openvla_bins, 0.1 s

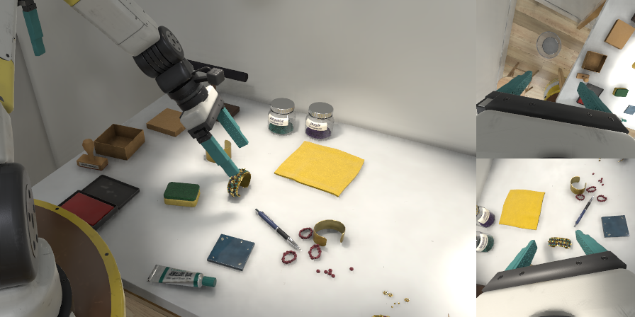R -3 -8 950, 56 73 40, -19 58 -79, 94. L -486 -247 996, 1 81 58, 95 18 -27, 110. Camera 1402, 0 -81 -58

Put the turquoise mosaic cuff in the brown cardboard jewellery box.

128 127 128 129 117 127 225 128 128 128 128 128 128 255
